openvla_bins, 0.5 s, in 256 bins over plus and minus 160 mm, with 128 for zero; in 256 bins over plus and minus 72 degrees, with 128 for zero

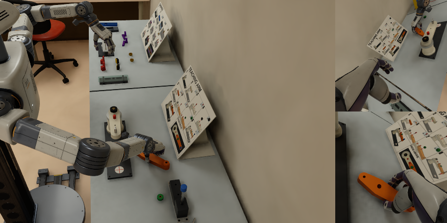R -75 215 1428, -6 75 65, 51 -54 67, 38, tips 15 18 125, 24 71 126, 6 71 126, -10 40 66, -22 39 60. L -338 -325 1593, -6 76 65, -91 -30 27, 65, tips 15 -7 125, 24 -87 126, 7 -87 126, -10 -41 66, -22 -39 60. Base. Camera 1119, 6 -76 -65

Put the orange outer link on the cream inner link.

128 122 123 128 128 128 56 129 138 126 128 123 127 128 123 126 128 128 124 129 129 124 128 128 128 128 128 128 171 128 128 128 128 128 128 128 128 128 128 128 128 128 128 128 128 128 128
